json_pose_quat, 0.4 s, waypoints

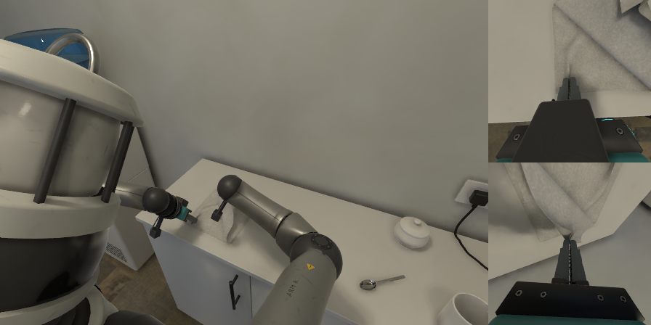R 545 123 88, 58 34 -74, 3 90 44, 2. L 440 235 17, 51 2 -86, 1 -100 -2, 2. Camera 18 -227 676, 70 41 -58, 48 -88 -4
{"right": {"position": [0.545, 0.123, 0.088], "rotation": [0.293, 0.082, 0.929, 0.211], "gripper": 0.002}, "left": {"position": [0.440, 0.235, 0.017], "rotation": [0.010, -0.964, -0.002, -0.265], "gripper": 0.002}}

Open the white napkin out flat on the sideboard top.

{"right": {"position": [0.539, 0.114, 0.101], "rotation": [0.293, 0.087, 0.928, 0.214], "gripper": 0.001}, "left": {"position": [0.446, 0.234, 0.047]}}
